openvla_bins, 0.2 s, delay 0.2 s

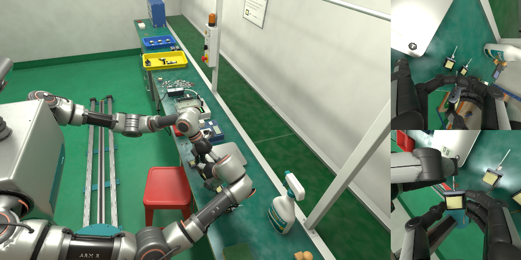R 42 194 924, -29 31 91, 69 72 -2, 35, tips 0 -26 144, 23 26 146, 0 27 146, -23 26 146. L 81 160 970, 49 81 31, 60 -7 -79, 0, tips 0 8 129, 23 -92 138, 0 -6 130, -23 -92 138. Base. Camera 1639, 0 -74 -67

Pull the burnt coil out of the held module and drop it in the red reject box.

128 128 128 128 128 128 41 128 128 128 128 128 128 128 128 128 128 128 128 128 128 128 128 128 128 0 128 128 128 128 130 129 128 128 128 128 130 129 128 128 128
